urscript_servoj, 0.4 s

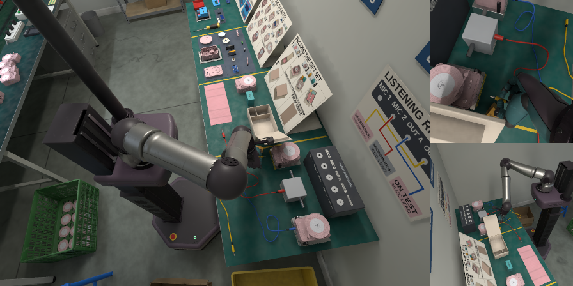R joints 28 80 49 111 63 -54 14, 492 108 54, 33 51 -79, 3 -85 -53, 0, tips 18 34 106, 19 52 108, 7 44 65, -10 42 58, -21 41 52. Torso joints 882. Base. Camera 402 -338 997, -12 49 -87, 99 4 -11
servoj([0.4855, 1.4026, 0.8634, 1.9342, 1.1022, -0.9466, 0.2514])
rq_move(255)
set_thumb([0.018, 0.034, 0.106])
set_index([0.019, 0.052, 0.108])
set_middle([0.007, 0.044, 0.065])
set_ring([-0.010, 0.042, 0.058])
set_little([-0.021, 0.041, 0.052])
set_torso([0.882])
set_base([0.000, 0.000, 0.0000])

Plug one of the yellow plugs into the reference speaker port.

servoj([0.5971, 1.4290, 0.8649, 1.9274, 1.0674, -0.7559, 0.1640])
set_thumb([0.018, 0.038, 0.105])
set_index([0.020, 0.048, 0.105])
set_middle([0.007, 0.044, 0.064])
set_little([-0.022, 0.041, 0.052])
